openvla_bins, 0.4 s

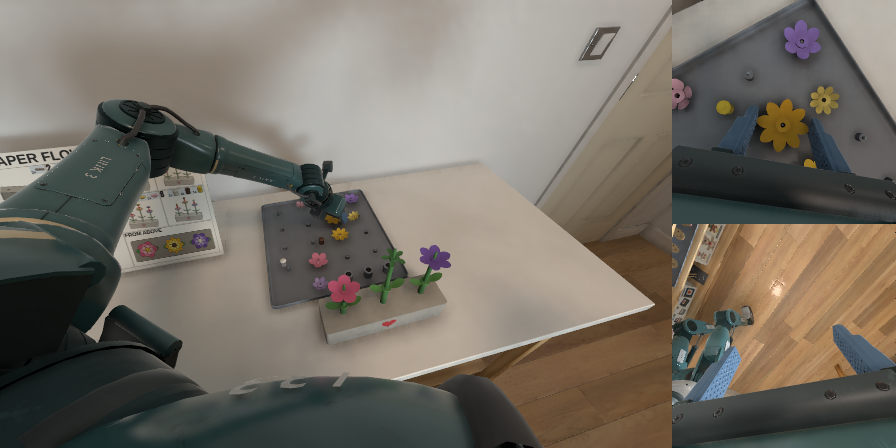R 575 246 45, 0 72 70, 90 30 -31, 110. L -6 -26 759, 25 32 91, 86 35 -36, 59. Base. Head 26 44. Camera 1357, 0 -72 -70

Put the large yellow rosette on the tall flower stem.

128 128 128 128 128 128 255 128 118 118 128 128 128 128 128 128 128 128 128
